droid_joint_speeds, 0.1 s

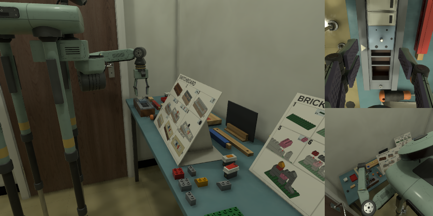R joints -104 98 76 128 75 96 64, 511 227 878, 0 0 -100, 100 0 0, 58. Torso joints 601. Base. Camera 259 -986 1184, 29 90 -32, 95 -31 -1

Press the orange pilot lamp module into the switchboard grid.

[0.01, 0.00, 0.01, -0.01, 0.01, 0.00, 0.00, 0.51, 0.000, -0.055, -0.089, -0.01]
